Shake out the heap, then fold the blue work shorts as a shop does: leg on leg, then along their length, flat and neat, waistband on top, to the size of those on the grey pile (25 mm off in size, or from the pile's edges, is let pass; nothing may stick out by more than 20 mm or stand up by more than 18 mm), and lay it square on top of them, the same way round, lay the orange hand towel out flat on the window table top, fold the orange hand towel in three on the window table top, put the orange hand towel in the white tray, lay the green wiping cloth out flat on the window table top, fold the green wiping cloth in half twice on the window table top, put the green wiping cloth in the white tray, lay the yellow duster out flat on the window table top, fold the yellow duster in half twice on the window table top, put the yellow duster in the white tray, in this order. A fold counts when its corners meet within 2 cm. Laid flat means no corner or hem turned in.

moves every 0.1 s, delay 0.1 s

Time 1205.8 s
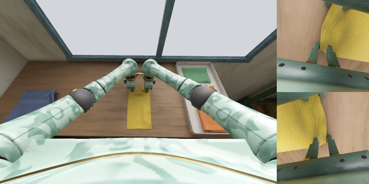C559 R518655346497600495499505600024e563584295 L491656347502600497500497400022e449587292 E500560

hold
R500503500500500500497
hold
R500502500
hold
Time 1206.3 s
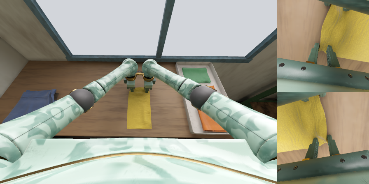C559 R518655346497600495499505600025e563584295 L491656347502600497500497400022e449587292 E500560

hold
R500503500500500501493 L499504499500500500495
R500503498 L499504498499499500500
R501503497499500500495 L499503498498499500494
R501503497 L499503498
R500503497499500500495 L499503497499500500496
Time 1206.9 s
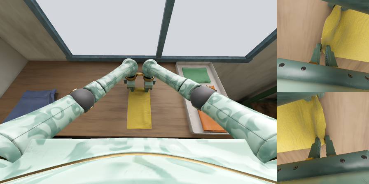C559 R518655345497600494499506600015e564585295 L491656346502600495501495400014e449586292 E500560

R500503496 L499503496499500500500
R501503496499500500493 L499503497499500500495
R501503496499500500493 L499503497499500500495
hold
R501503498500500500495 L499504498
